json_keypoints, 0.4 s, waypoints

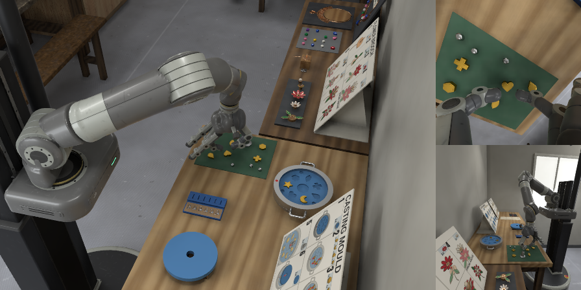R 419 400 29, -3 -2 -100, -91 -42 4, 25, tips 0 -26 157, 30 124 157, 0 23 160, -30 125 157. Camera 658 -706 1122, -17 70 -69, 97 23 -1
{"arm": {"points": [422.6, 401.8, 149.1, 439.2, 409.1, 28.3, 398.0, 390.2, 30.0], "thumb": [0.0, -25.5, 157.5], "index": [30.3, 124.5, 157.2], "middle": [0.0, 23.1, 159.9], "ring": [-30.3, 124.7, 156.9]}}

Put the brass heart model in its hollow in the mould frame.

{"arm": {"points": [421.9, 401.7, 127.6, 438.4, 408.8, 6.9, 397.4, 390.4, 8.6], "thumb": [0.0, -25.4, 157.5], "index": [30.3, 124.8, 157.4], "middle": [0.0, 22.4, 160.1], "ring": [-30.3, 124.6, 157.0]}}
